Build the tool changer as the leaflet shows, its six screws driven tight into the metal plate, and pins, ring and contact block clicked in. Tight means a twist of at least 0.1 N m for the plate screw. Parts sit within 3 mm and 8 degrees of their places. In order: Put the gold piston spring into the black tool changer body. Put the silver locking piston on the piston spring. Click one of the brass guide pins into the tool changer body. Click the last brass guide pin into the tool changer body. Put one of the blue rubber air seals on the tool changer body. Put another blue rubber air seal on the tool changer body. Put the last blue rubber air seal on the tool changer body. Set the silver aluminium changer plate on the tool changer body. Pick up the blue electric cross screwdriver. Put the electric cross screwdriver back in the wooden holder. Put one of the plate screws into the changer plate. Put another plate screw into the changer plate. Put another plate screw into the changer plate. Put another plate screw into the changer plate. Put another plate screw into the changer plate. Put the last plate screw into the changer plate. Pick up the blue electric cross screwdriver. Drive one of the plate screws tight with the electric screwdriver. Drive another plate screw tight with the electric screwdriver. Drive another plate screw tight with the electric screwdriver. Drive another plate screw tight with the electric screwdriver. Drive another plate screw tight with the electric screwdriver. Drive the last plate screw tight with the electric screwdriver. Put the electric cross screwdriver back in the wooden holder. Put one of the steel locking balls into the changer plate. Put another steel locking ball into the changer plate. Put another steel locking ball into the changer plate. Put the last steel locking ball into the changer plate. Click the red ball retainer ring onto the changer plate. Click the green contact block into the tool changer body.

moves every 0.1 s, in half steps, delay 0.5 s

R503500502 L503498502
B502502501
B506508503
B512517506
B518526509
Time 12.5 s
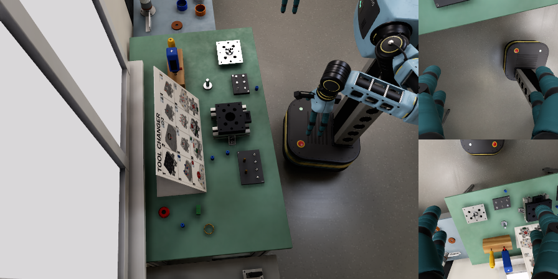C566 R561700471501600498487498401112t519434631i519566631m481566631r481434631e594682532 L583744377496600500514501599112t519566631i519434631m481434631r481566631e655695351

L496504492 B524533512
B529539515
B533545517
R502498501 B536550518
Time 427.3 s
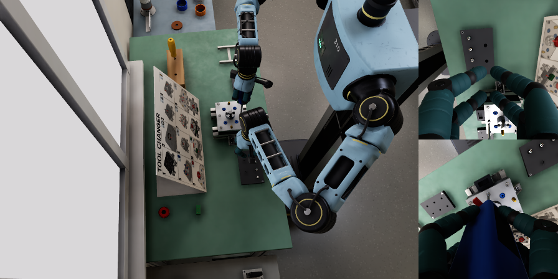C566 R525754407499600498462498408019t520483629i519518630m481517630r481483630e534707482 L530764355500600496400501502003t519510631i519490631m481491631r481510631e561700287

hold
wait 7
R502500501
hold
hold
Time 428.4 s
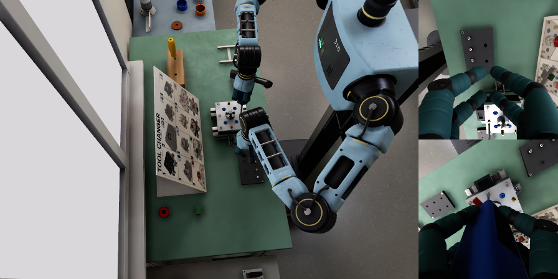C566 R524754407499600498462498408019t520483629i519518630m481517630r481483630e534707482 L530764355500600496400501502003t519510631i519490631m481491631r481510631e561700287

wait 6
R502498501
hold
hold
hold
hold
R504496501
R503494502
R502492501
R502492501
R503492500
hold
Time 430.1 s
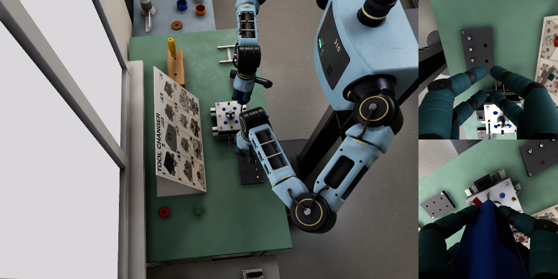C566 R524754407499600498462498408019t520483629i519518630m481517630r481483630e534707482 L530764355500600496400501502003t519510631i519490631m481491631r481510631e561700287

hold
hold
hold
hold
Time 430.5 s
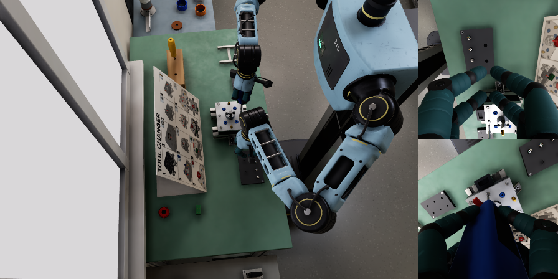C566 R524753407499600498462498408019t520483629i519518630m481517630r481483630e534707482 L530764355500600496400501502003t519510631i519490631m481491631r481510631e561700287

hold
hold
hold
hold
hold
R503498502
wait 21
R500496497501500498500
hold
hold
hold
hold
R502498501
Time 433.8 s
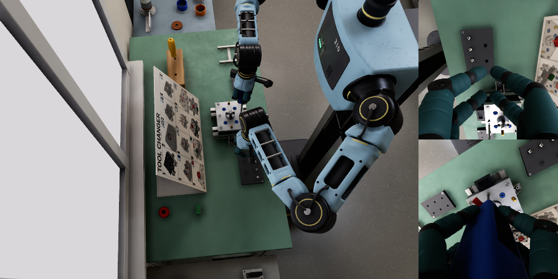C566 R524753407499600498462498408019t520483629i519518630m481517630r481483630e534707481 L530764355500600496400501502003t519510631i519490631m481491631r481510631e561700287

hold
hold
hold
hold
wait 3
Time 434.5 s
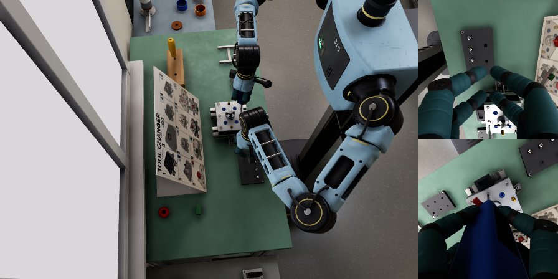C566 R524753407500600499462499408019t520483629i519518630m481517630r481483630e533707481 L530764355500600496400501502003t519510631i519490631m481491631r481510631e561700287

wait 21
R504500501
hold
hold
R502500501
R502502501
hold
R502502501
hold
hold
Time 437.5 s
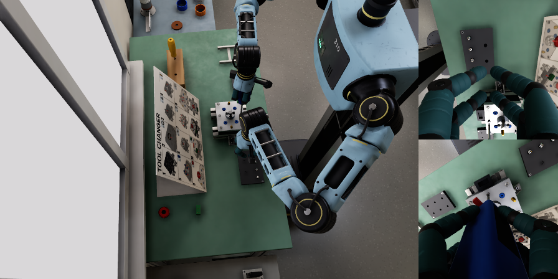C566 R524754407500600499462499408019t520483629i519518630m481517630r481483630e533707481 L530764355500600496400501502003t519510631i519490631m481491631r481510631e561700287

hold
R502498501
hold
hold
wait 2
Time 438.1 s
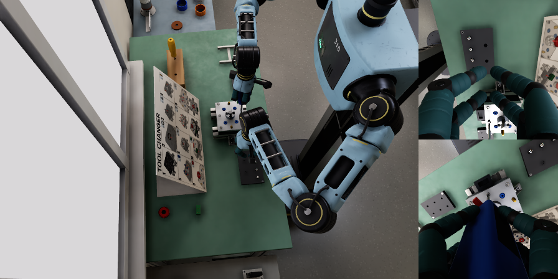C566 R524754407500600499462499408019t520483629i519518630m481517630r481483630e534708481 L530764355500600496400501502003t519510631i519490631m481491631r481510631e561700287

hold
R502502501
hold
R503504502
hold
hold
R502504501
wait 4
R502504501
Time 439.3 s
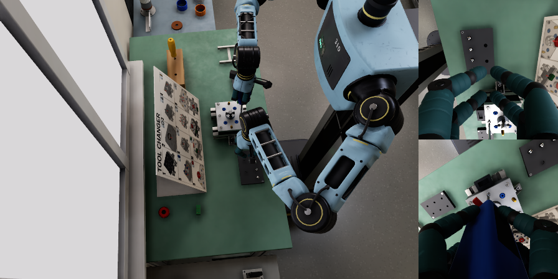C566 R524754407500600499462499408019t520483629i519518630m481517630r481483630e534708481 L530764355500600496400501502003t519510631i519490631m481491631r481510631e561700287

hold
hold
hold
hold
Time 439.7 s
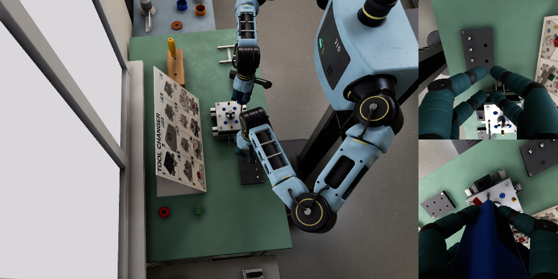C566 R524754407500600499462499408019t520483629i519518630m481517630r481483630e534708481 L530764355500600496400501502003t519510631i519490631m481491631r481510631e561700287

hold
R502504501
hold
hold
